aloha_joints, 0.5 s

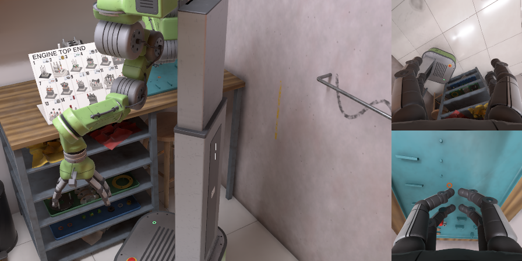R joints 57 -3 52 59 41 -130 20, 312 -597 879, -4 -12 -99, 86 -51 2, 5, tips 19 -11 146, 18 10 146, -18 11 146, -18 -10 146. L joints 87 -64 96 74 130 135 -116, 95 468 924, 0 0 -100, 93 37 0, 126, tips 18 74 147, 18 -74 147, -18 -74 147, -18 74 147. Torso joints 735. Base. Camera -506 1272 1782, 26 -80 -54, -95 -32 2
[1.518, -1.117, 1.677, 1.294, 2.265, 2.356, -2.017, 1.00, 0.018, 0.074, 0.147, 0.018, -0.074, 0.147, -0.018, -0.074, 0.147, -0.018, 0.074, 0.147, 0.992, -0.057, 0.911, 1.027, 0.720, -2.270, 0.341, 0.04, 0.019, -0.011, 0.146, 0.018, 0.010, 0.146, -0.018, 0.011, 0.146, -0.018, -0.010, 0.146, 0.735, 0.000, 0.000, 0.000]

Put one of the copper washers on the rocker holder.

[1.519, -1.117, 1.680, 1.293, 2.263, 2.361, -2.019, 1.00, 0.018, 0.074, 0.147, 0.018, -0.074, 0.147, -0.018, -0.074, 0.147, -0.018, 0.074, 0.147, 1.018, -0.076, 0.825, 1.057, 0.607, -2.148, 0.238, 0.07, 0.019, -0.012, 0.146, 0.018, 0.012, 0.147, -0.018, 0.013, 0.147, -0.018, -0.013, 0.147, 0.735, 0.000, 0.000, 0.000]
